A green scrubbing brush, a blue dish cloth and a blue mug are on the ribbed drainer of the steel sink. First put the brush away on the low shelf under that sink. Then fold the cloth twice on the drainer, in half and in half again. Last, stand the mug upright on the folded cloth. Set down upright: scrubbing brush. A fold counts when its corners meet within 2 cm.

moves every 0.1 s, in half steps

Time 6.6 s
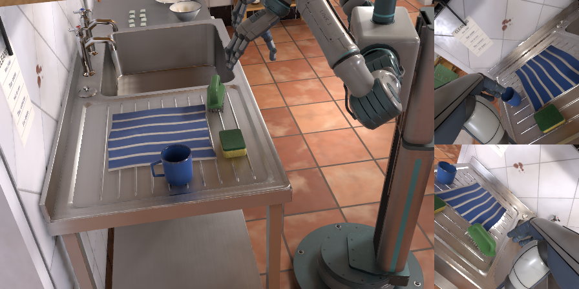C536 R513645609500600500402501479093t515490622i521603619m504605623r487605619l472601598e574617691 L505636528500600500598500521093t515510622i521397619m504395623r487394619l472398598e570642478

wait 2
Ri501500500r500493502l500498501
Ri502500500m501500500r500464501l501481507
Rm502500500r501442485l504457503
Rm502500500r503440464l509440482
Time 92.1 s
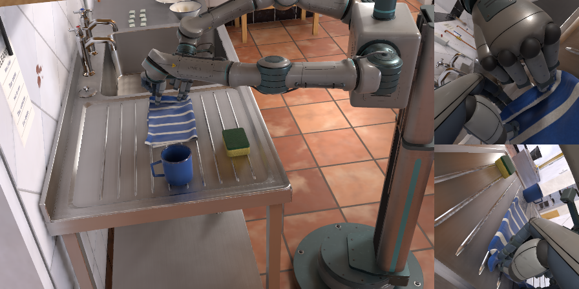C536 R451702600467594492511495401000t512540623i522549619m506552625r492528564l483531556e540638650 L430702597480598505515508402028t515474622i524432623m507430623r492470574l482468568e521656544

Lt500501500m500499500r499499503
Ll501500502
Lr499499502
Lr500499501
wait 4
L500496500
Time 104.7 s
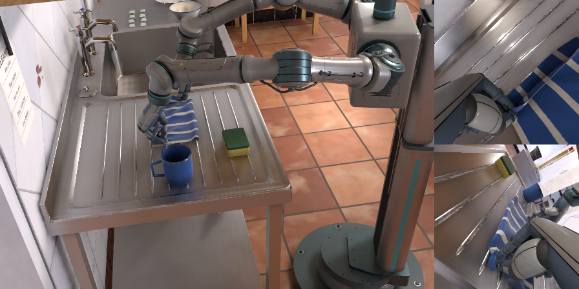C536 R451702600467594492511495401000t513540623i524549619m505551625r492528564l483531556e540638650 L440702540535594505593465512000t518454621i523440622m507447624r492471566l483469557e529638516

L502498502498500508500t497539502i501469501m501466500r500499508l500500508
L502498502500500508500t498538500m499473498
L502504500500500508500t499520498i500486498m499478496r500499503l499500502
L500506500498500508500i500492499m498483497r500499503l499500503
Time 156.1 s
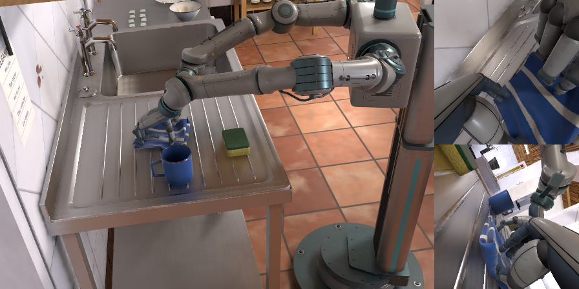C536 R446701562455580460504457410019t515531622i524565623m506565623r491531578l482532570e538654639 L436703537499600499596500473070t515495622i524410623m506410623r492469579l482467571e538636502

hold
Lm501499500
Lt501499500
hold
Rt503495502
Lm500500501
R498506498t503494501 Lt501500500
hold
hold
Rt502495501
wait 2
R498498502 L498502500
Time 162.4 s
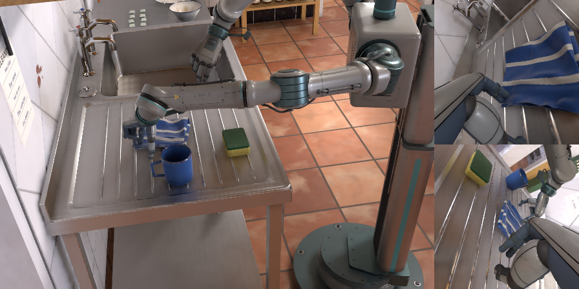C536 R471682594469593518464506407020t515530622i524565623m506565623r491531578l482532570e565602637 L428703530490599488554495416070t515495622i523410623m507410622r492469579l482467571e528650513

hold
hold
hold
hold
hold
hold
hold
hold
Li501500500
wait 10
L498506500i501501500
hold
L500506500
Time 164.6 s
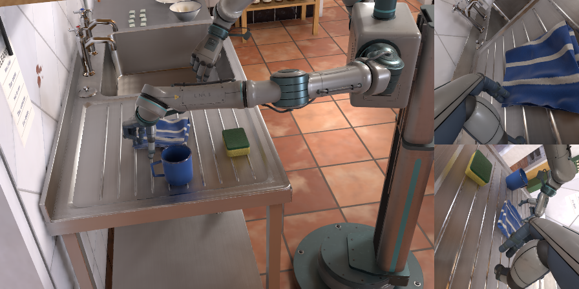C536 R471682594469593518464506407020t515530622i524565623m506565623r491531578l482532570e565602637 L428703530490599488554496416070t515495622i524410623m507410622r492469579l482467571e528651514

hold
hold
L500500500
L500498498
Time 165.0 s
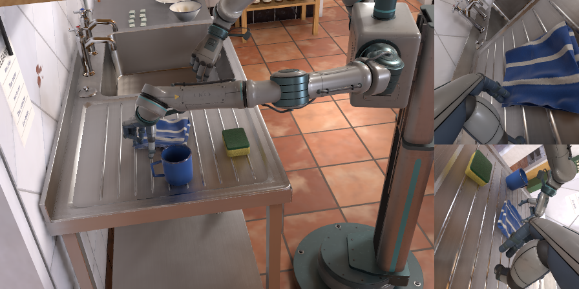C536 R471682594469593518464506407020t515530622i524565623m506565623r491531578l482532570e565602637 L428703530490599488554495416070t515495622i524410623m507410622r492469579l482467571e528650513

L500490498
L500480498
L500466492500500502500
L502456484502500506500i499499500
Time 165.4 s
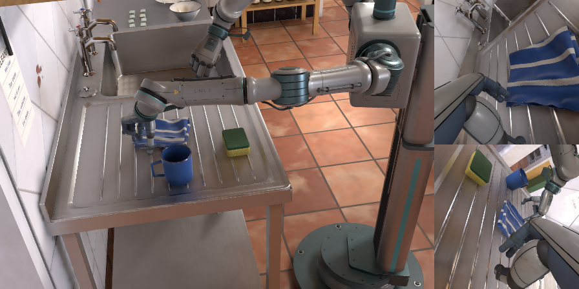C536 R471683594469593518464506407020t515530622i524565623m506565623r491531578l482532570e565602637 L428697528489599488554496416070t515495622i524411623m507410622r492469579l482467571e528649513

L503448468504502512500
L503450450506504516500
L503460432508506520500
L503472422510508524500
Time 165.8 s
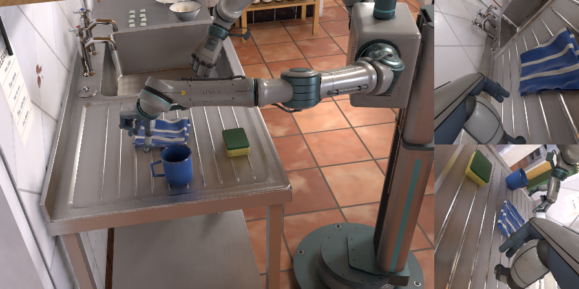C536 R471682594469593518464506407020t515530622i524565623m506565623r491531578l482532570e565602637 L428688517476597493551507414070t515495622i524410623m507410622r492469579l482467571e533646505

L503486420510508524500
L503498426508508522500
L501502446506506516500
L499502466504504510500
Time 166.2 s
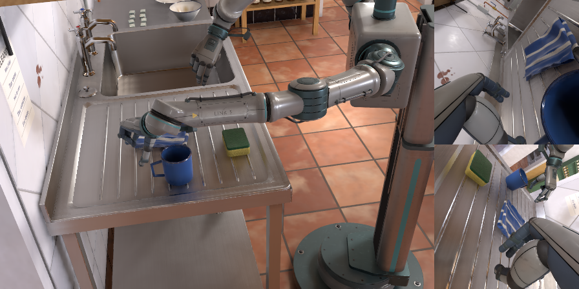C536 R471682594469593518464506407020t515530622i524565623m506565623r491531578l482532570e565602637 L428687503462592500544519412070t515495622i524410623m507410622r492469579l482467571e537649499

L500500486
L500500498500502502500
hold
hold
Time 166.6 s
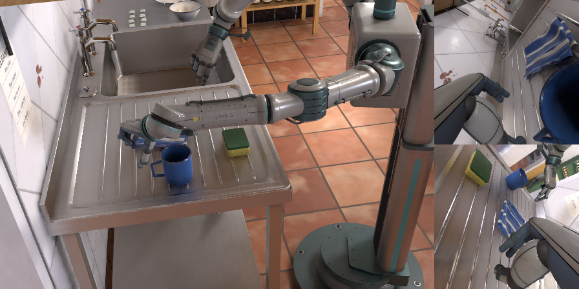C536 R471682594469593518464506407020t515530622i524565623m506565623r491531578l482532570e565602637 L428687502460592501543520412070t515495622i524410623m507410622r492469579l482467571e537650499

R500500502 L500498504500496498500t500494500i500506500m500507500
R500498504 L502496510500490496500t500488500i500512500m500513500
R500498508 L504492518500482496500i500513500
R502496510 L506490524500474494500t500492500i500512500m500512500
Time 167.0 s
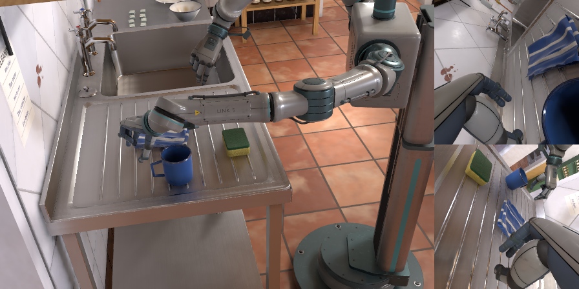C536 R471682595469593518464506407020t515530622i524565623m506565623r491531578l482532570e566602638 L429686504463593497552518417047t515484622i523422623m507422622r492469579l482467571e540648496

R502496514 L509488532500470492500t500496500i500512500m500511500
R500494516500500498500 L509486538500466492500t500496500i500504500m500506500e526474480
R500496516 L507486538500464492500t500495500i500505500m500504500e520476488
R500496516 L507486536502462492500t500493500m500503500
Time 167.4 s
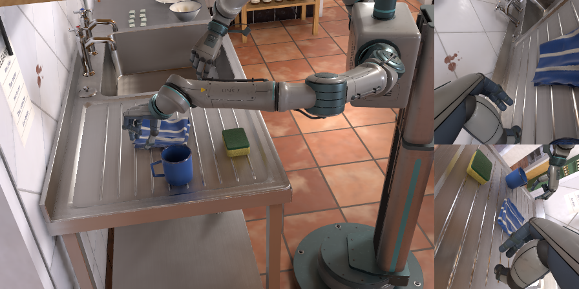C536 R471681599470594518464506407020t515530622i524565623m506565623r491531578l482532570e566601640 L430683512471595489573515433033t515479622i524431623m507431623r492469579l482467571e545643491

R500494516 L509486534502462492500t500500499i500501500m500501500r500500499
R502494516 L509484536504462490500t501492498i500506499m500506499r500501498l501501499
R502496516 L507484538504462490500t500496500i500501500m500501500r500500499l501500500
R500496516 L507486538504464492500t501492498i500503499m500502499r500500499l501500500
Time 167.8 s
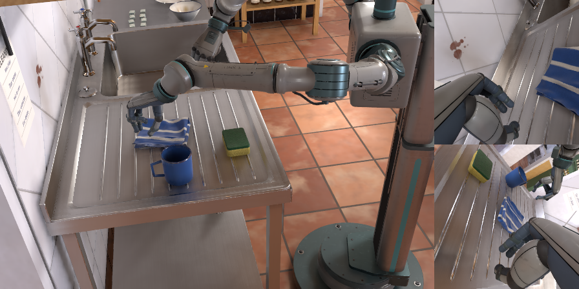C536 R472680602470594518464506407020t515530622i524565623m506565623r491531578l482532570e567600642 L432680520481597484589511456023t515472621i524434623m507435622r492469578l482468570e546634494

R500494516500500498500 L509488534504464492500t500499501i500498501m500498501r499500500l500500501
R500494514 L511490532506462492500t500496499i500502500m500502500r500500499l501500500
R500494514 L512492528506462494500t499503501i500498500m500498501r499500500l500500501
R500494516 L516498524506464494500t499502501i500499500r500499500e498472524
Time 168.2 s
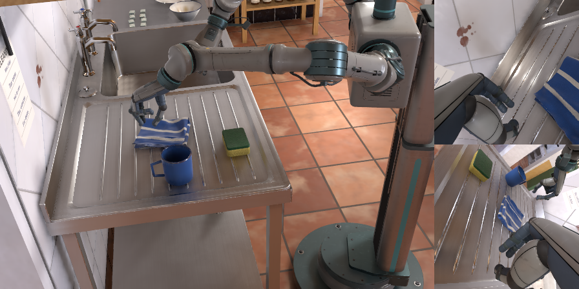C536 R472679605471594518464507407020t515530622i524565623m506565623r491531578l482532570e567600644 L435678526490598484598507483022t515471621i524434623m507434623r491469578l482468570e546626500

R502494518 L520506518506464496500r500500501e502474518
R500496516 L524512512504464498500r500500499e506474516
R500496514 L526516510506464498500r500500499
R502496516 L528516510506462498500r500500499
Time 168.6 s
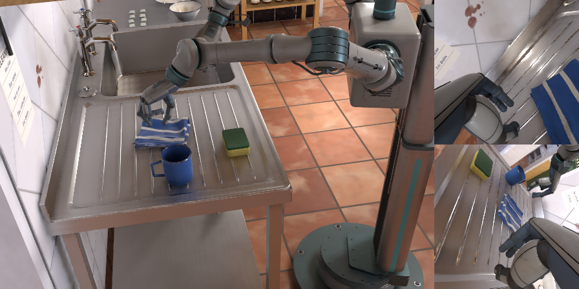C536 R472678609471594518464507407020t515530622i524565623m506565623r491531578l482532570e568599646 L441680529496599487599506510025t515473622i524433623m507433623r491468578l482468571e547620503

R500494516500500498500 L528516508506462500500
R500494516 L528516508504464500500
R500494516 L528518508504464500500
R500494516 L528516508506464500500e500482522
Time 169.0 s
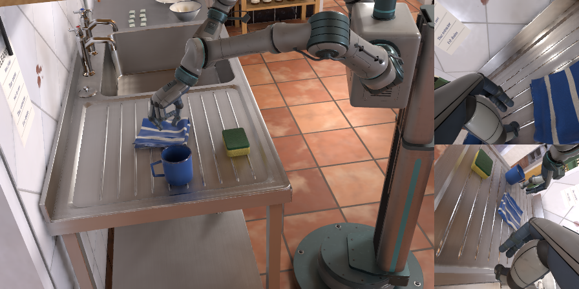C536 R472676612471594518464507407020t515530622i524565623m506565623r491531578l482532570e569599649 L447684531498599489593506537025t515473622i524433623m507433623r491468578l482468571e548614509

R502496516 L528518508506464500500e498486520
R502496514498500500500 L528516508506464500500
R500496516 L526516506504464502500
R500496516500500498500 L526520506504464502500
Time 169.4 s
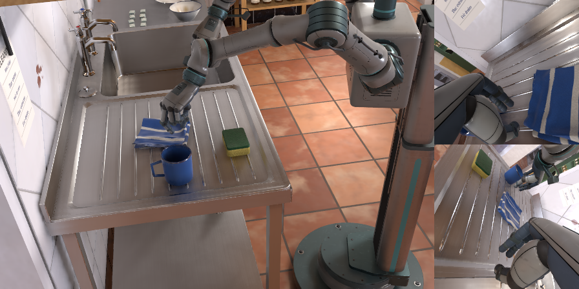C536 R472675616471594517464506407020t515530622i524565623m506565623r491531578l482532570e569599651 L453688532499600493579505561025t515473622i524433623m507433623r491468578l482468571e548610514

R500494516 L522526506504466500500
R500494514 L516532506502470500500
R500496514 L508536502500474500500e480506526
R500496512 L502534502500480500500
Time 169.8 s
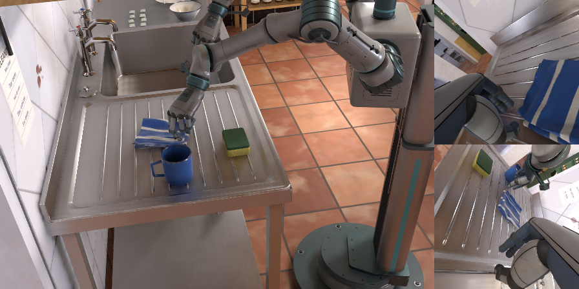C536 R472674619472594518464507407020t515530622i524565623m506565623r491531578l482532570e570598653 L456694533500600495564504576025t515473622i524433623m507433623r491468578l482468571e545609521

R500498508 L500526500500488500500
R500498504 L500518500500492500500
R502498502
hold
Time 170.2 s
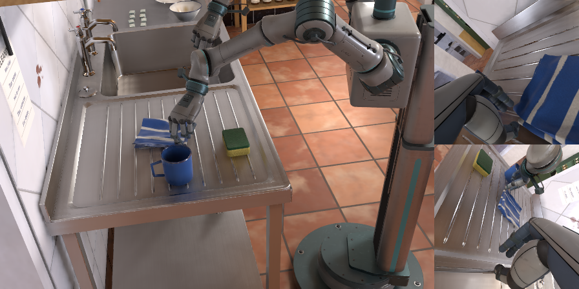C536 R473674620472594518464507407020t515530622i524565623m506565623r491531578l482532570e570598654 L456698533500600495560504580025t515473622i524433623m507433623r491468578l482468571e543611524

hold
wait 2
L500502500498502496500i500499500
L498504500494502492500
L496506500486504488500
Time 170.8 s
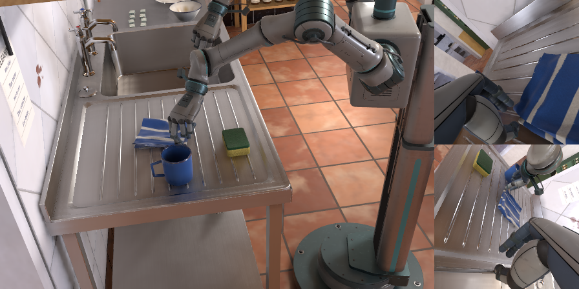C536 R473674620472594518464507407020t515530622i524565623m506565623r491531578l482532570e570598654 L456698533503600493561504579025t515473622i524432623m507433623r491468578l482468571e542611525

L494508502480506484500
L494512502482506484500
L496514500488506488500
L498516498494504494500
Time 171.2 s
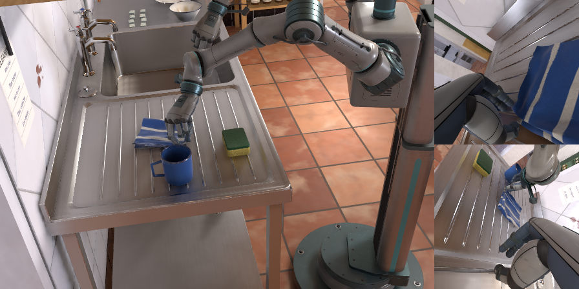C536 R472674620472594518464507407020t515530622i524565623m506565623r491531578l482532570e570598654 L455700533513597480565507576026t515473622i524432623m507433623r491468578l482468571e537614531

L500516498
R500500500 L500514500
L500508502
L500504500
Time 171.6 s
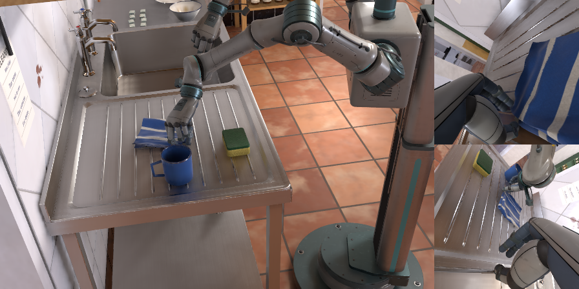C536 R473674620472594518464507407020t515530622i524565623m506565623r491531578l482532570e570598654 L455703533514597479566507575025t514472622i524432623m507433623r491468578l482468571e536615531

hold
Lt501501500
hold
hold
hold
L500504500
Lt501501500
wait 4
Lt502501501
hold
hold
L500494500
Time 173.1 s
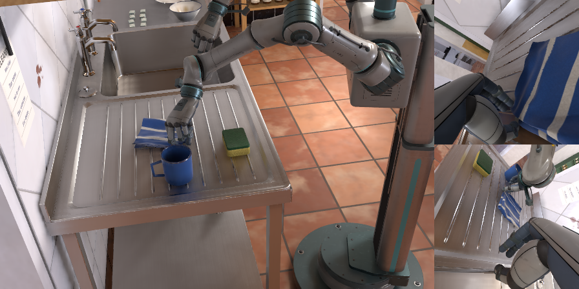C536 R473674620472594518464507407020t515530622i524565623m506565623r491531578l482532570e570598654 L455703533514597479566507575025t515472622i524432623m507433623r491468578l482468571e536615531

L500486500
L498478500
L500476500t499500500
L500484500
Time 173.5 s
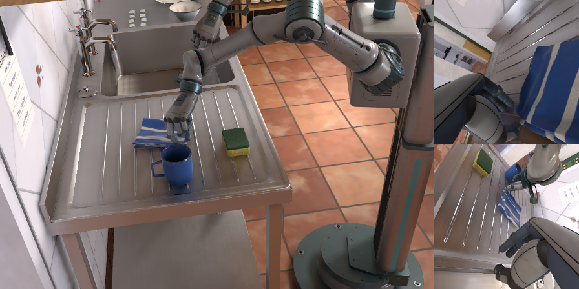C536 R473674620472594518464507407020t515530622i524565623m506565623r491531578l482532570e570598654 L455699532513597479566507575026t516473622i524432623m507433623r491468578l482468571e538614531

hold
hold
L500500502502498496500t500498500i500503500m500501500
L500500504504494490500t500493498i500504499m500503499r500501499l501500499
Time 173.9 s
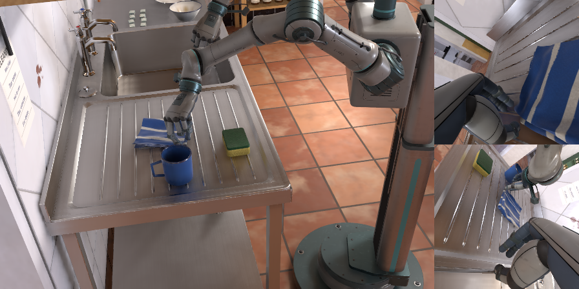C536 R472674620472594518464507407020t515530622i524565623m506565623r491531578l482532570e570598654 L455698533516597480565505576024t516472622i524433623m507433623r491468578l482468571e538614531

L500502504508492486500t500496500i500503500m500503500l501500500
L500504504510492484500t500493498i500504499m500503499l501500499
L498508502506494488500t500502500i500499500m500499500l500499501
L498514500502496494500t499501500i500499500m500500501
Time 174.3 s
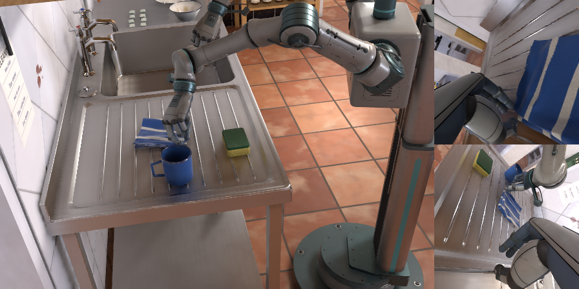C536 R472674620472594518464507407020t515530622i524565623m506565623r491531578l482532570e570598654 L455700534526596486561495579017t515468621i524436623m507435622r491469578l482468570e535617532

L500514502m500500501
L502514500t500501501
L500510500i500501500
L500508500
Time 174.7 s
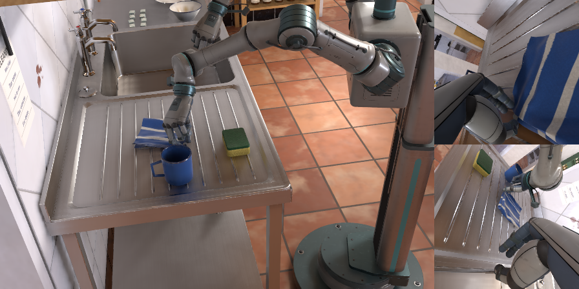C536 R473674620472594518464507407020t515530622i524565623m506565623r491531578l482532570e570598654 L456702534526596487560495580019t515470622i524436623m507436623r491469578l481467570e534619532

hold
hold
hold
hold
Li500499500
L500504500
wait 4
Li501499501
hold
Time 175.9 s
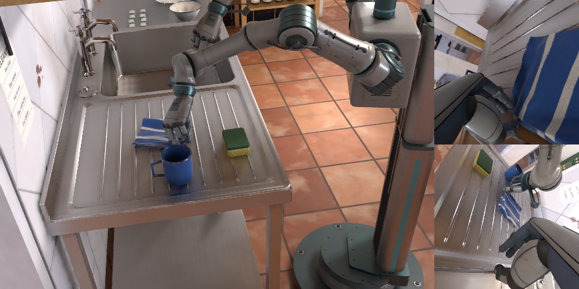C536 R473674620472594518464507407020t515530622i524565623m506565623r491531578l482532570e570598654 L456702534526596486560495580019t515470622i523436623m507436623r491469578l481467570e534619533

hold
hold
L500504498502492498500t500495499i500503500m500503499l501500500
L504504498502476498500t501485495i499508498m499508497r500501497l501501498
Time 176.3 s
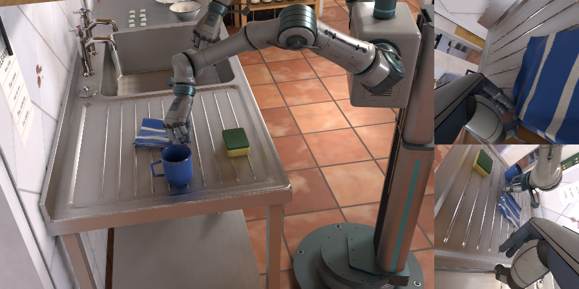C536 R473674620472594518464507407020t515530622i524565623m506565623r491531578l482532570e570598654 L456702534527596487559494581018t515469622i524437623m507436623r491469578l482467570e534619533

L506504498504464498500t502477491i498513497m499512495r500501496l502501496
L506504500504462498500t502480491i498511497m499510496r500501496
L504502500502468498500t502490495i499506498r500501496l502500496
L502502498502480498500t501496499i500504499m500503500r500501496l501501496
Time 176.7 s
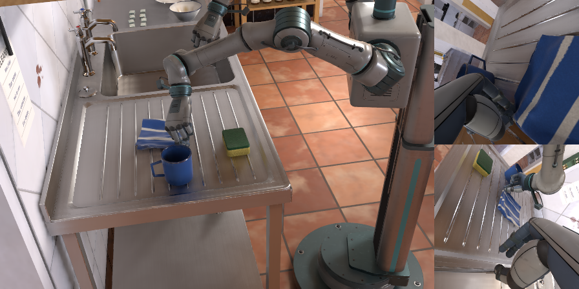C536 R472674620472594518464507407020t515530622i524565623m506565623r491531578l482532570e570598654 L457703534530595497536492593000t516453617i522445621m505446619r492470574l483469566e531622537

L502502498502490498500t499512506i501494502m501493504r500499503l500500504
Lt499512505i501493501r500499503l499499507
L498500500500500500500i501492502r500499503
L498502500i501493501r500499502l500499502
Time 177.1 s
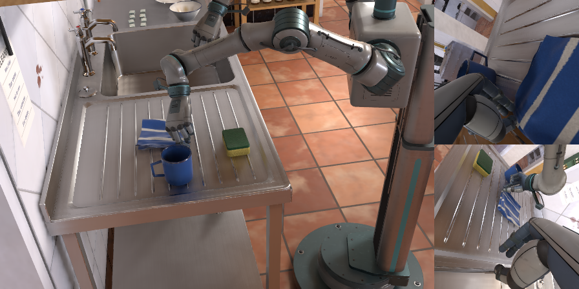C536 R473674620472594518464507407020t515530622i524565623m506565623r491531578l482532570e570598654 L457703534530595499532491594008t515463622i523441622m506440623r492469577l482468570e531623538

L500502500500502500500i501494501l500499501
hold
L500504498i501496501
hold
hold
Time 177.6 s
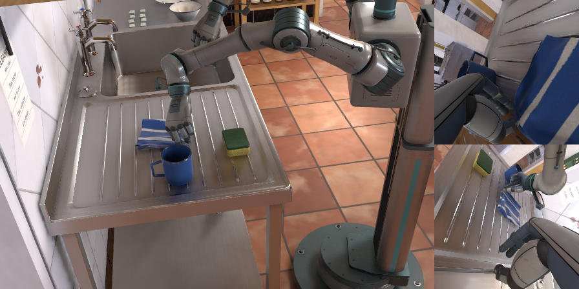C536 R473674620472594518464507407020t515530622i524565623m506565623r491531578l482532570e570598654 L457702534530595499533491594011t515465622i524439623m506440623r492469578l482468570e531623538

L500506498498500498500
Li501498500
hold
hold
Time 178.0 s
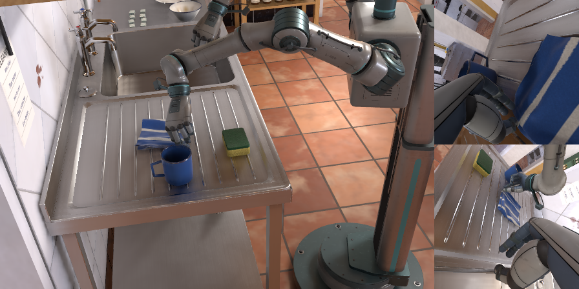C536 R473674620472594518464507407020t515530622i524565623m506565623r491531578l482532570e570598654 L457702534530595498532492594011t515465622i524439622m506440623r492469578l482468570e530623538

hold
hold
L500506502496502502500
L500508502490504504500
L500508502490504502500i500498500
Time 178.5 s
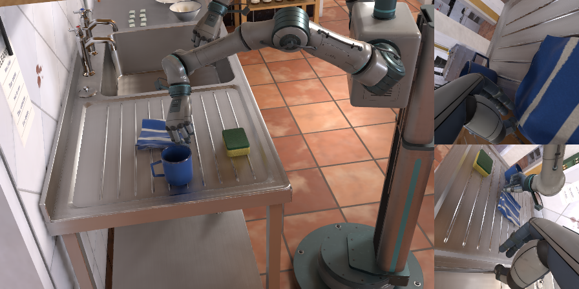C536 R473674620472594518464507407020t515530622i524565623m506565623r491531578l482532570e570598654 L457703534528596494534496594011t515465622i524439622m506440623r492469578l482468570e531622539

L500508502i500499500
L500508500i500501500
L500508500i500504499
L500510500i500505499
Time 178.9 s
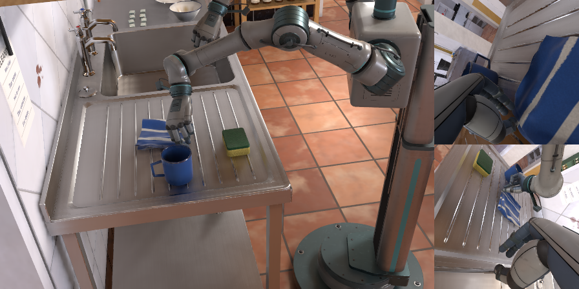C536 R473674620472594518464507407020t515530622i524565623m506565623r491531578l482532570e570598654 L457703534528596491534498594010t515465622i524441622m506440623r492469578l482468570e531622540

Li499505499
Li499505499
hold
hold
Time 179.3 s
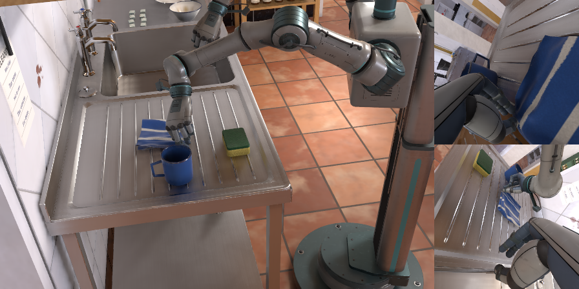C536 R473674620472594518464507407020t515530622i524565623m506565623r491531578l482532570e570598654 L457703534528596491534498594006t515465622i522449620m506440623r492469578l482468570e531623540

Li500499500
L500506500500500500500
L502506498502490500500i500498501
L502506498502480498500
L502506496504472498500t501501501
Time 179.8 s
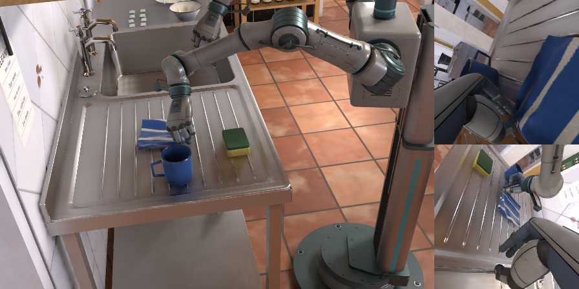C536 R473674620472594518464507407020t515530622i524565623m506565623r491531578l482532570e570598654 L457703534529596494527497596006t514465622i522449620m506440623r492469578l482468570e530624541

L504508496504466498500i501497501
L504508496504464498500i501495501
L504506498504462498500i502494501
L506508498506462498500t502501500i502492502
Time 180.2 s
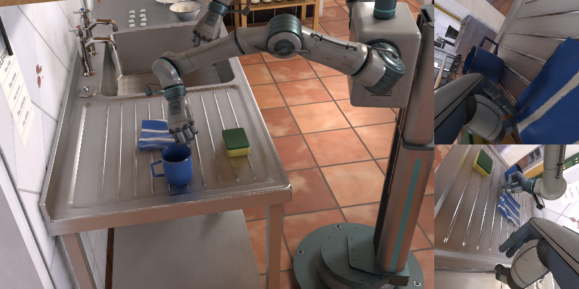C536 R473674620472594518464507407020t515530622i524565623m506565623r491531578l482532570e570598654 L458703534529596505501494600006t514465622i522448620m506440623r492469578l482468570e527629543

L506508496506462500500
L506508496504466500500
L504508498504470498500i501494502
L502508498504478498500
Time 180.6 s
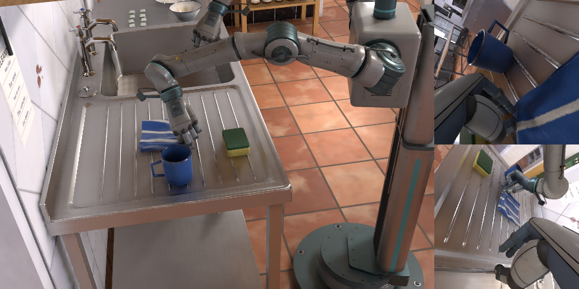C536 R473674620472594518464507407020t515530622i524565623m506565623r491531578l482532570e570598654 L459703534526595516476491597008t516466622i523447620m506440623r492469578l482468570e525634543

L502508498502486498500t499500500i500496501
hold
hold
hold
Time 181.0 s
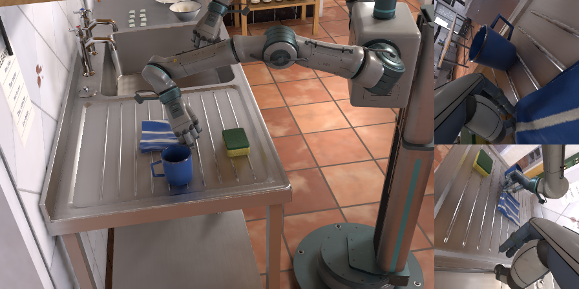C536 R473674620472594518464507407020t515530622i524565623m506565623r491531578l482532570e570598654 L459703534525595518470490595007t515466622i522448619m506440623r492469578l482468570e525636543

L500506500500502500500
L500506500500510500500i501496502
L498508500498520498500i501497501
L496506502496528498500
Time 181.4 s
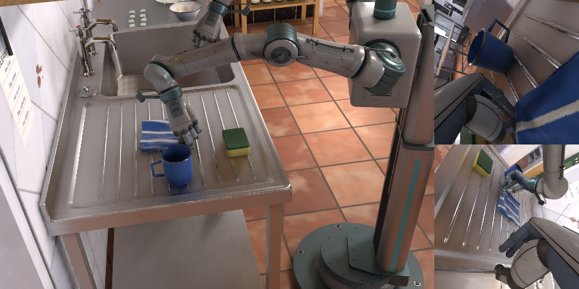C536 R473674620472594518464507407020t515530622i524565623m506565623r491531578l482532570e570598654 L459703533527595514480491598007t515466622i522449619m506440623r492469578l482468570e525634543

L494506502496532500500
L494506502496532500500t500499500
L496506502496528500500
L496506502498522500500
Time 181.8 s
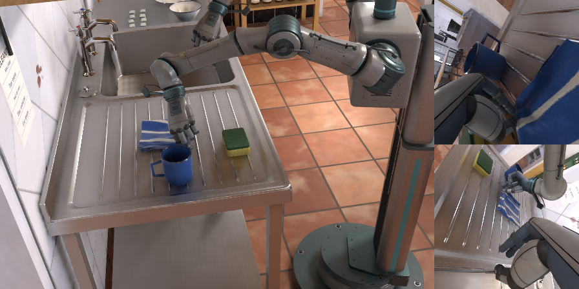C536 R473674620472594518464507407020t515530622i524565623m506565623r491531578l482532570e570598654 L458703533529596505501495600007t515465622i522448619m506440623r492469578l482468570e527630544

L498506502498514500500i500498501
L498506502500508500500t501500500i500499501
hold
Li500501500
L500506500i500499500
